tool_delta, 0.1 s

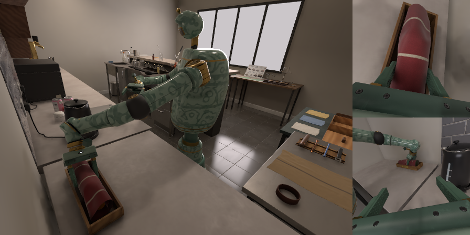R -285 333 1082, -10 21 -97, -100 -1 10, 110. L -320 503 479, 35 81 -47, -73 -7 -68, 65. Base. Camera 557, 2 41 91, 100 -6 0

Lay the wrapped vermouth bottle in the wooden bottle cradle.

R499500501500500500500 L493497509502500501490 B500500500
